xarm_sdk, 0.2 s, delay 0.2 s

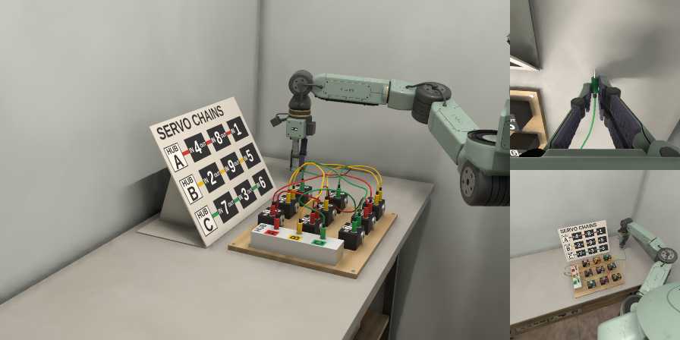R 775 -223 59, 0 0 -100, 6 -100 0, 10. Base. Camera 175 1448 604, 38 -87 -30, -91 -41 3
arm.set_servo_cartesian([775.1, -222.6, 59.4, -180.0, -0.1, 3.7])
arm.set_gripper_position(71)
base.move(0.0, 0.0, 0.0)

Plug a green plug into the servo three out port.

arm.set_servo_cartesian([777.0, -216.2, 67.8, -179.9, -0.1, 18.6])
arm.set_gripper_position(56)
